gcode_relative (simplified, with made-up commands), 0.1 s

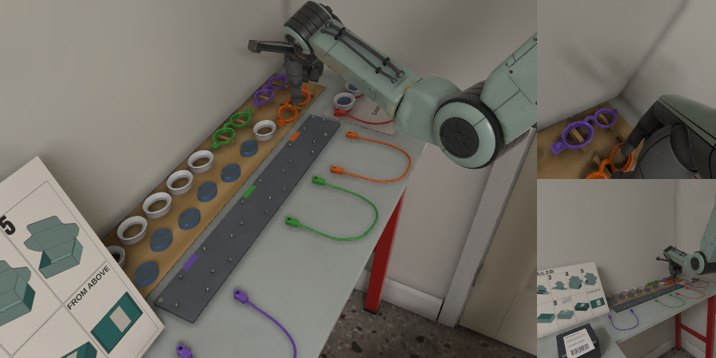R 638 -325 798, 8 -7 -99, 32 -94 9, 12, tips 19 34 149, 21 78 150, 8 52 89, -14 49 79. Base. Camera 218 587 1428, 36 -66 -66, -88 -47 0

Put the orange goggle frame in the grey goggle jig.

G91 G1 X-0.4 Y-1.2 Z0.5 A-0.5 B-0.4 C3.6 S16.3
